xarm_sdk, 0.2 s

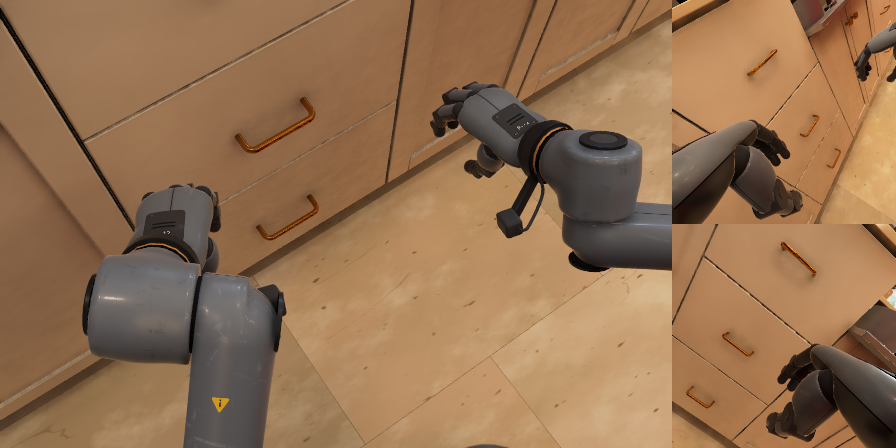R 508 -244 692, 30 -1 -96, 96 0 30, 41, tips 17 18 124, 26 76 125, 6 76 125, -15 76 121. L 520 91 785, 5 -5 -100, -89 45 -6, 46, tips 17 -16 124, 26 -78 125, 6 -78 125, -15 -78 121. Camera 222 138 1464, 34 -23 -91, -56 -83 1
right.set_servo_cartesian([508.1, -243.7, 692.3, 162.8, 0.3, 89.8])
right.set_gripper_position(363)
right.move_thumb(17.1, 18.3, 123.9)
right.move_index(26.1, 75.6, 124.9)
right.move_middle(5.6, 76.0, 124.7)
right.move_ring(-15.2, 75.8, 121.2)
left.set_servo_cartesian([519.5, 90.9, 785.2, -176.4, -1.2, -116.9])
left.set_gripper_position(405)
left.move_thumb(17.1, -15.6, 123.9)
left.move_index(26.3, -77.6, 124.9)
left.move_middle(5.6, -77.9, 124.7)
left.move_ring(-15.3, -77.8, 121.1)

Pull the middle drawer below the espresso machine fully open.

right.set_servo_cartesian([547.3, -209.0, 672.6, 157.5, -0.2, 89.8])
right.set_gripper_position(352)
right.move_thumb(17.1, 17.3, 123.9)
right.move_index(26.1, 74.6, 124.9)
right.move_middle(5.6, 75.0, 124.7)
right.move_ring(-15.4, 73.4, 121.2)
left.set_servo_cartesian([528.5, 95.3, 790.1, -175.4, -0.9, -124.9])
left.move_thumb(17.1, -16.6, 123.9)
left.move_index(26.3, -76.6, 124.9)
left.move_middle(5.6, -76.9, 124.7)
left.move_ring(-15.3, -76.8, 121.1)
